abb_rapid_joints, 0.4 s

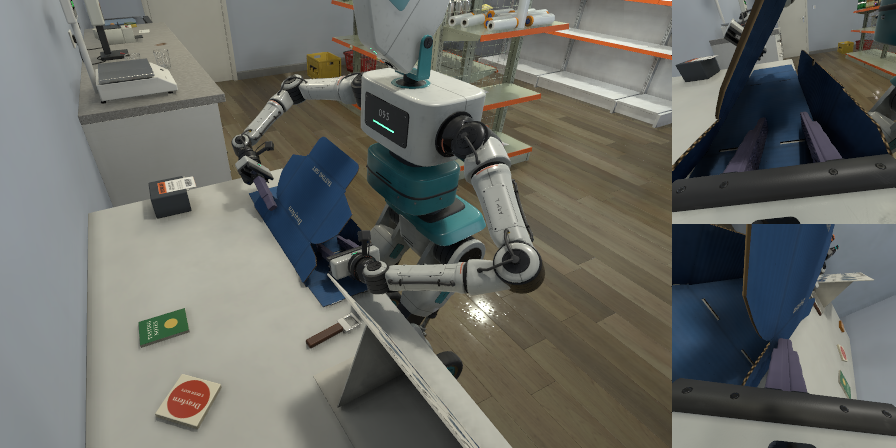R joints 70 66 -95 92 -24 57 -151, 433 -166 839, -1 92 -40, 66 31 69, 0. L joints 38 61 -74 110 144 -37 79, 340 47 798, -1 -96 -28, -100 1 0, 54. Torso joints 287. Base. Camera 748 871 1522, -38 -72 -58, -88 47 -1
T_ROB_R: MoveAbsJ [69.9,66.0,-94.6,92.1,-24.0,56.9,-151.0], vmax, fine, tool0;
T_ROB_R: g_MoveTo 0.0;
T_ROB_L: MoveAbsJ [37.7,60.8,-74.0,109.9,144.0,-37.2,79.1], vmax, fine, tool0;
T_ROB_L: g_MoveTo 54.0;
Set_torso [287.1];
Set_base [0.0,0.0,0.0];

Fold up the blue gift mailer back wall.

T_ROB_R: MoveAbsJ [71.0,59.7,-92.6,81.9,-22.8,64.4,-149.0], vmax, fine, tool0;
T_ROB_L: MoveAbsJ [38.2,60.5,-75.8,109.0,141.6,-36.1,80.2], vmax, fine, tool0;
Set_torso [289.3];
